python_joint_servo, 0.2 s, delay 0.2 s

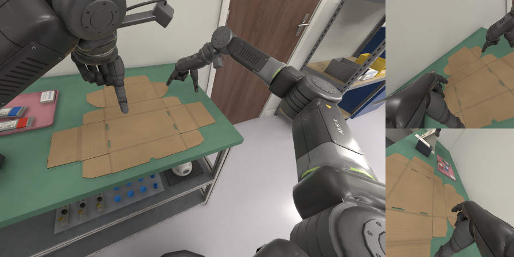R joints 99 54 -79 67 115 -65 -50, 635 -328 100, 14 7 -99, 55 83 14, 72, tips 15 -12 123, 15 105 124, 6 43 74, -10 40 66, -21 39 59. L joints 103 -1 -59 90 52 -115 73, 499 -76 220, 0 0 -100, -100 0 0, 72, tips 15 12 123, 15 -105 124, 6 -44 74, -9 -40 67, -21 -39 60. Torso joints 181. Base. Head -32 38. Camera 151 -48 443, 56 -41 -72, -52 -85 9
right.servo_j([1.731, 0.950, -1.386, 1.173, 2.009, -1.128, -0.870])
right.gripper.move(0.072)
right.move_thumb(0.015, -0.012, 0.123)
right.move_index(0.015, 0.105, 0.124)
right.move_middle(0.006, 0.043, 0.074)
right.move_ring(-0.010, 0.040, 0.066)
right.move_little(-0.021, 0.039, 0.059)
left.servo_j([1.801, -0.011, -1.038, 1.570, 0.915, -2.014, 1.265])
left.gripper.move(0.072)
left.move_thumb(0.015, 0.012, 0.123)
left.move_index(0.015, -0.105, 0.124)
left.move_middle(0.006, -0.044, 0.074)
left.move_ring(-0.009, -0.040, 0.067)
left.move_little(-0.021, -0.039, 0.060)
torso.move(0.181)
base.move(0.000, 0.000, 0.000)
head.move(-0.552, 0.663)

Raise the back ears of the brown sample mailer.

right.servo_j([1.844, 0.814, -1.498, 1.047, 2.039, -1.153, -1.039])
right.move_index(0.015, 0.106, 0.124)
right.move_middle(0.006, 0.044, 0.075)
left.servo_j([1.801, -0.012, -1.039, 1.570, 0.915, -2.015, 1.266])
left.move_index(0.015, -0.106, 0.124)
left.move_middle(0.006, -0.044, 0.075)
left.move_little(-0.021, -0.039, 0.059)
